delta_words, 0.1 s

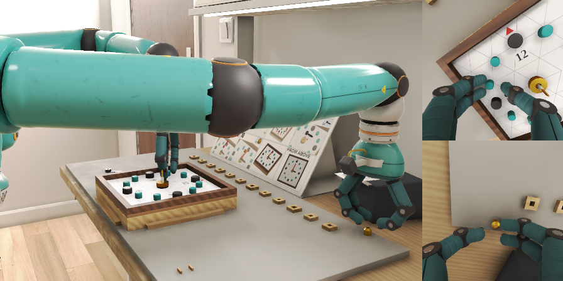R 265 307 701, 0 100 1, -61 -1 79, 20, tips 0 -19 129, 12 18 131, -12 18 130. L -100 277 940, 0 100 6, -12 6 -99, 21, tips 0 21 146, 12 -17 147, -12 -17 146. Base. Camera 337, 0 22 97, 100 1 0

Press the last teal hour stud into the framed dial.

Rt500500500i500500500m500500500 L up 6 tipaway 1 close 1t500499501i500500500m500499501 B500500500
